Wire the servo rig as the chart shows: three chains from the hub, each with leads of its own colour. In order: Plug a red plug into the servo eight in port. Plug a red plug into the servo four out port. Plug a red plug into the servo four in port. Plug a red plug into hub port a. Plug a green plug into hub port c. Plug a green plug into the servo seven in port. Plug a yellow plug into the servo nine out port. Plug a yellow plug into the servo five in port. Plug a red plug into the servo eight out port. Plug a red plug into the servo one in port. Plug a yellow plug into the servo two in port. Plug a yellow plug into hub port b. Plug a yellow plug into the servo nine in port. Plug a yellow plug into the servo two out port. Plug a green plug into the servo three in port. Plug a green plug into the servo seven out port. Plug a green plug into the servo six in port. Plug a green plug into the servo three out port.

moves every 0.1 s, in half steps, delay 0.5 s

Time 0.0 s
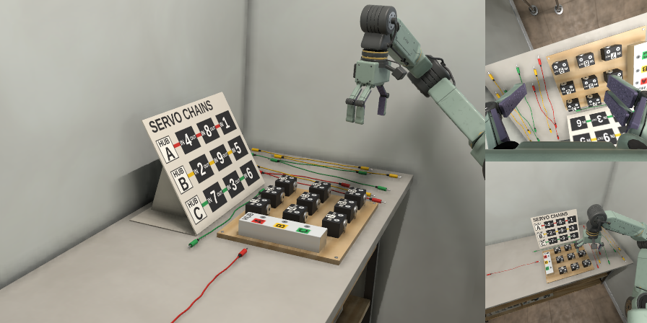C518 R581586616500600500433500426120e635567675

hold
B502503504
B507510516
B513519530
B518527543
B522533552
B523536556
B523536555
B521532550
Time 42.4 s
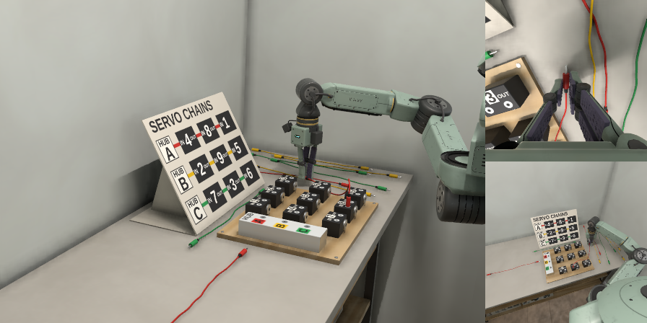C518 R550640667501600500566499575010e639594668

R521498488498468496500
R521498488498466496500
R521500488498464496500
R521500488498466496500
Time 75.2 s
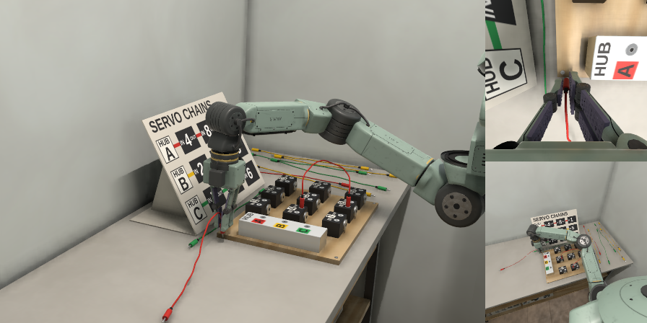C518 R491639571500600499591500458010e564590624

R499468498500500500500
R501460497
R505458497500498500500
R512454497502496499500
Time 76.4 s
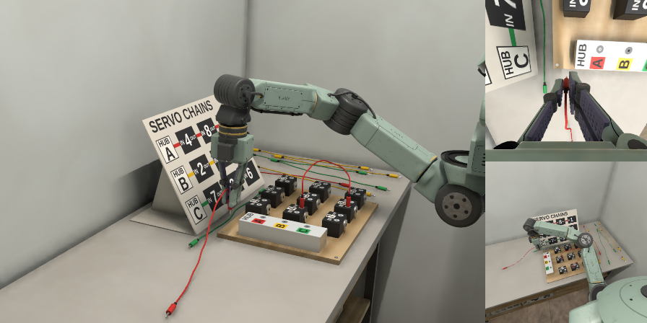C518 R498622570498600498592501462009e569582625

R571498531492498502500
R572502533496500500500
R571504535
R563506533e550516541
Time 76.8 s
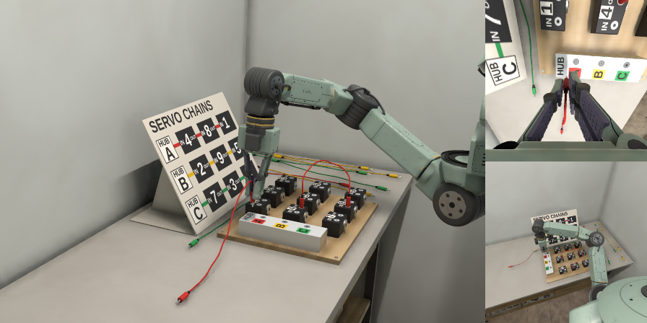C518 R511619573494599492593503463009e576583636

R550508528
R533510518e531504519
R518512511e525496511
R509522505
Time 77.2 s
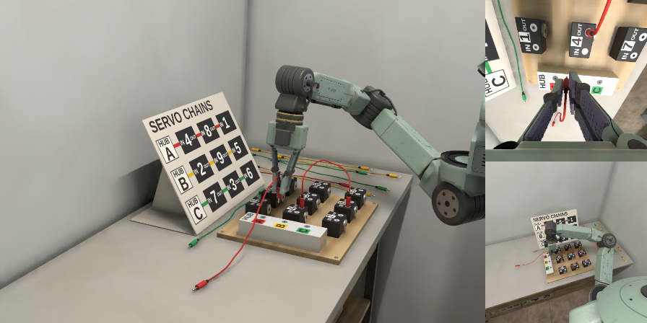C518 R527619580491599487593504464009e589586649

R503530501
R500522500
hold
hold
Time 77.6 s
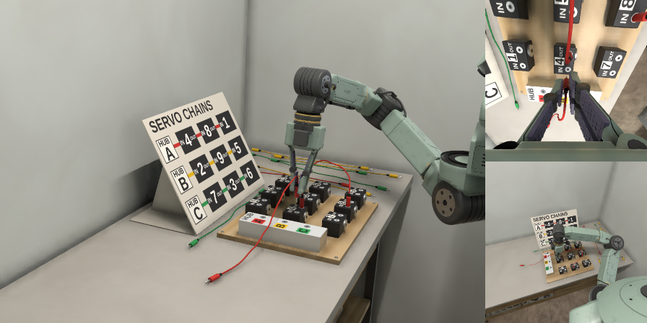C518 R536621585491599487593503464010e599588656

hold
R498502501
R496504502
R498506501
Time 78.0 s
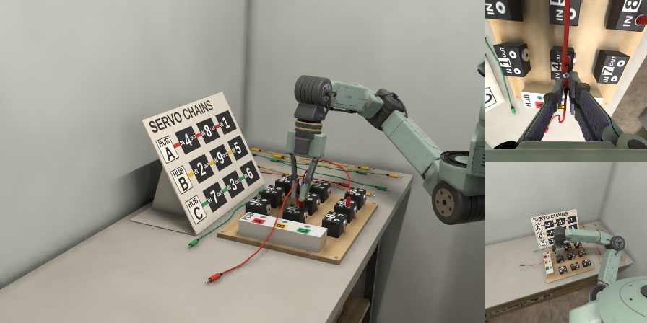C518 R537625586492599487593503464010e601589658

R498508501
R500508500
R500508500
R500510500
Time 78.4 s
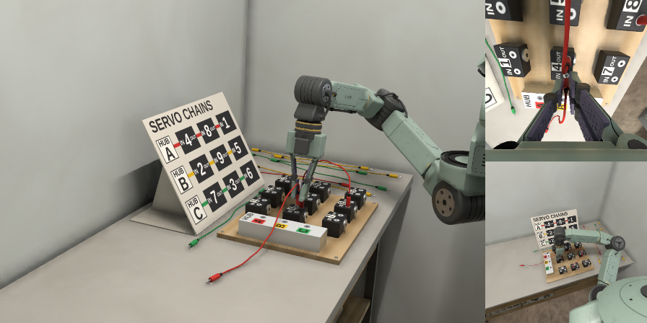C518 R537626586492599487593503464010e601589658

R501510502
hold
hold
hold
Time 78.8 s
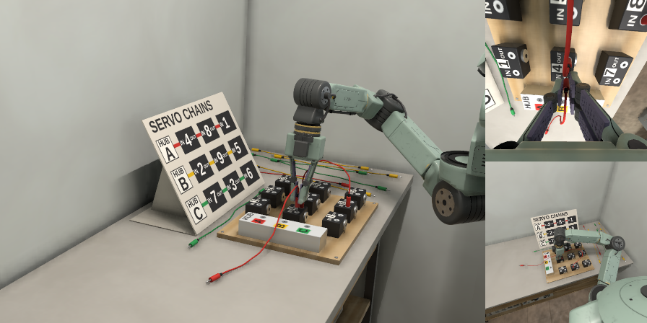C518 R537627586492599487593503464010e601589658

R499508503
R499512503
R499514503
R499516503
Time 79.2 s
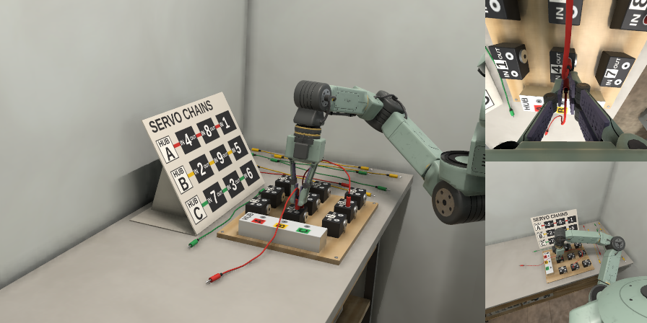C518 R537628586491599487593503464010e601590659

R499518503
R499518503
R499514503
hold
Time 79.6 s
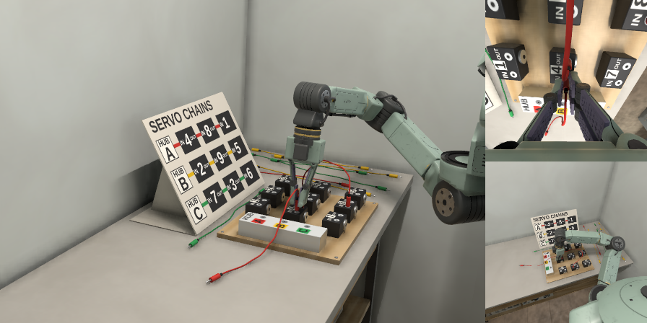C518 R537629586492599486593503464010e601591659

hold
R500506504
R500500504
R500498504
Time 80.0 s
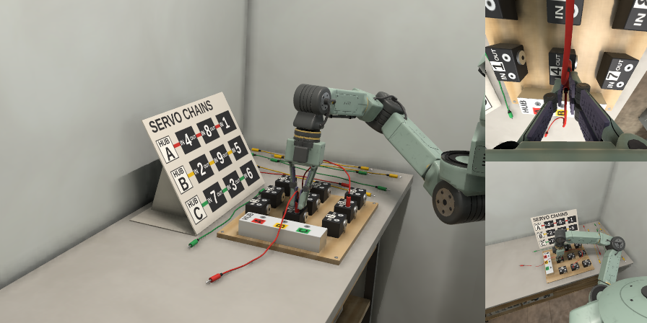C518 R537630586491599486593503464009e601591659

hold
hold
hold
R499500503502500499514
R499500503502500499513
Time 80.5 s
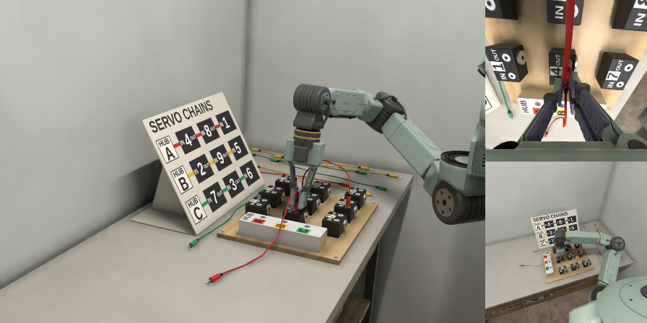C518 R537630586492599486593503464009e601591659

hold
R501500502501500502500
hold
R500500500
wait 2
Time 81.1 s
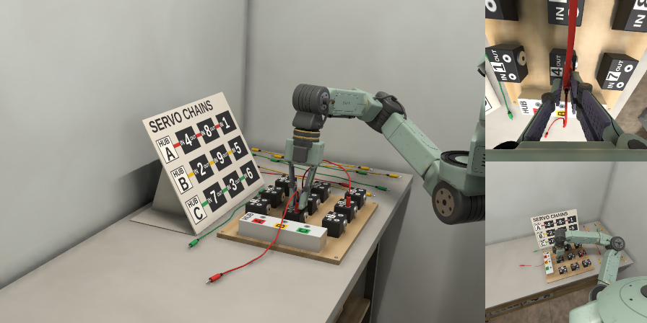C518 R536630586492599487593503464018e601591659

R500482500
R500466500
R499460498
R497460499
R499460498502498499500
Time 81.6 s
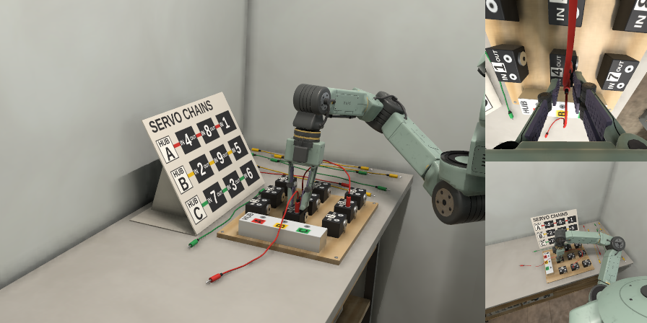C518 R536630586491599487593503464023e601591659

R499460498505494497500
R497460495508488494500e477480478
R496460491510484493500
R497462488513484494500
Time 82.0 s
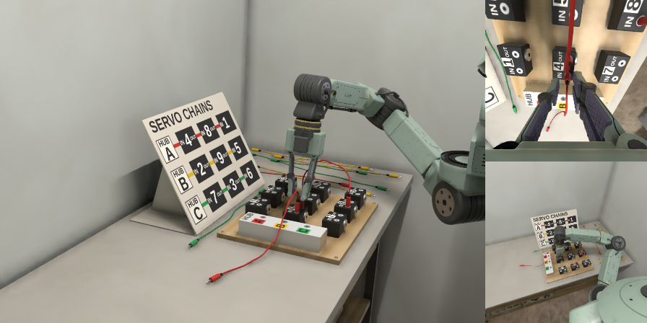C518 R536623586491599487593503464023e601588658

R496466486513484494500
R492478484511480495500
R490490483507478497500
R491496480504476498500
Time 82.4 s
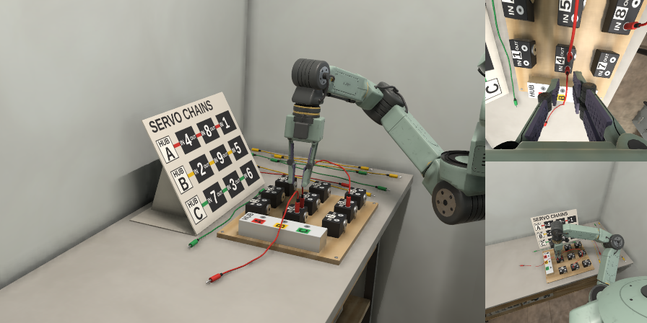C518 R536614585495599491595502470023e599583654

R490498478502474499500
R489500476500472500500
R487502477500472500500
R486502475500470500500e468514484
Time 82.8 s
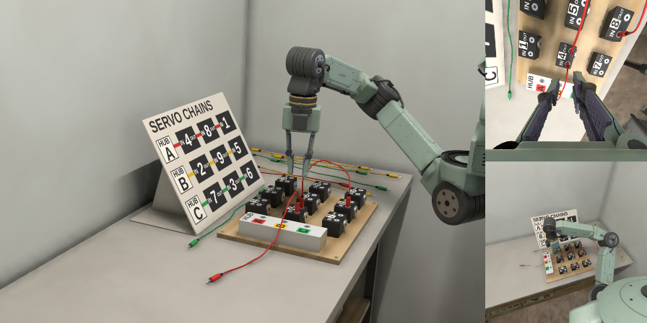C518 R534608581500600499599500487023e591578645

R485502472500470500500
R482504471500468500500
R479504474500466500500
R479504472498466501500
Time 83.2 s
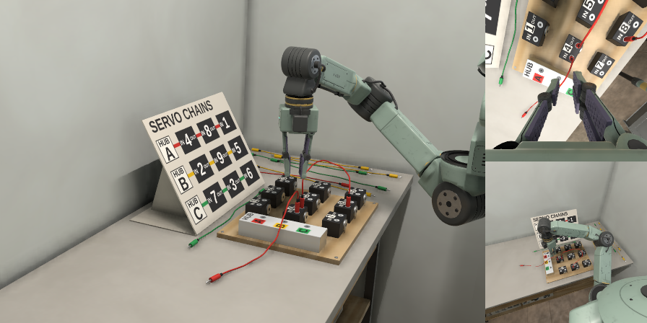C518 R532608577501600500600499505023e587578642

R478504471499466503500
R479504468501464502500
R478504466500464500500
R475504465500464500500
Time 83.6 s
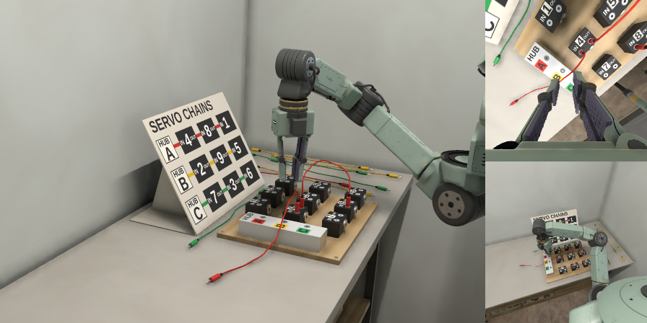C518 R529608571501600500596499528023e580581638

R473504466500462500500
R473504466498462501500e469518466
R475506465498462501500
R474506468501462502500
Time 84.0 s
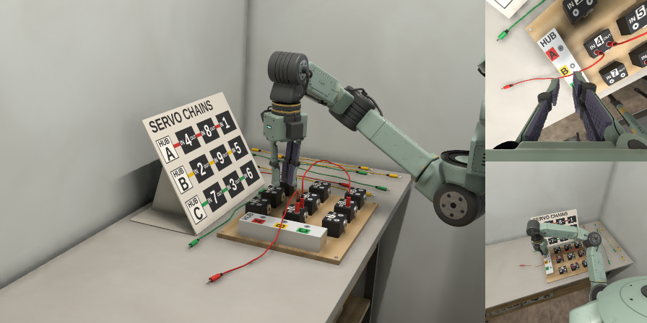C518 R523609564501600500583499555023e572583631

R474504468501462502500
R475506470498464501500
R474508468498462501500
R476508467500462500500
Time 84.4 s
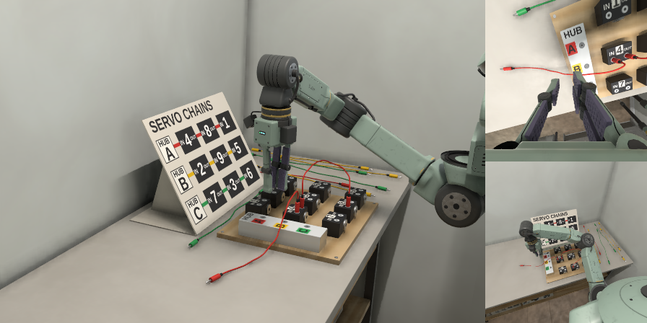C518 R517610556501600500564500577023e565587623

R477508469501464502500
R474510468499464503500
R472512467498466501500
R472512469500468500500
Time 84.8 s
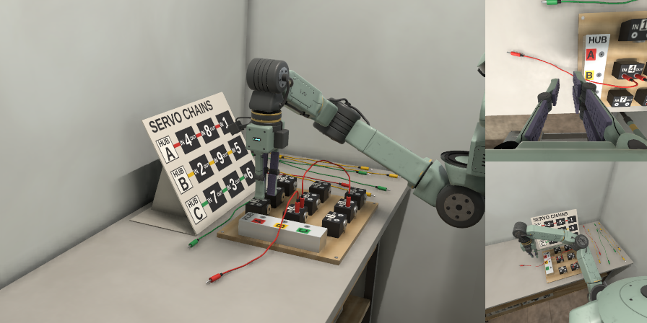C518 R512611550501600500543500591023e561588617

R475514470501466502500
R479514472501468502500
R477516473498468501500
R478516475498470501500
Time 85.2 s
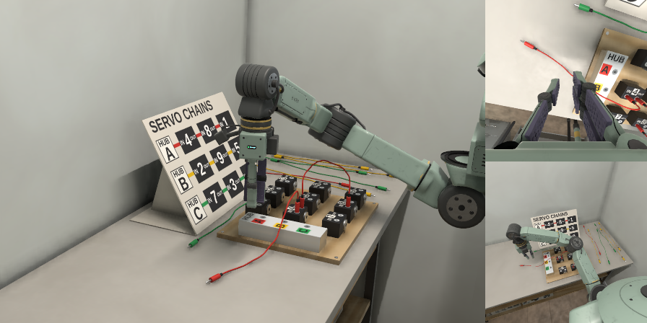C518 R507613543501600500516500599023e557590609

R478516477500472500500
R481516478501472502500
R481518478501472502500
R482518480498474501500
